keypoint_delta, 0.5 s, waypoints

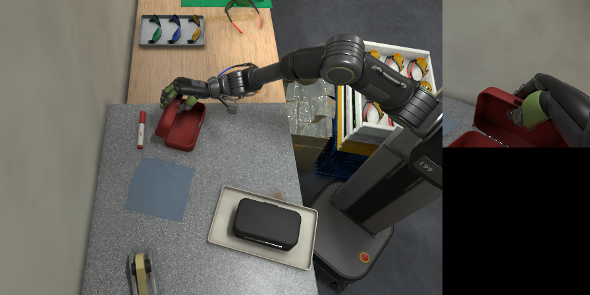R -113 795 575, -67 66 -34, -74 -66 17, 16, tips 16 34 112, 24 68 113, 6 65 114, -11 64 112, -28 73 99. Camera 916, 4 87 49, 100 -5 0

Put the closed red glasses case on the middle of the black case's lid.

R513482498588534478530535491t500487501i500512500m500513500r500515500l500512497
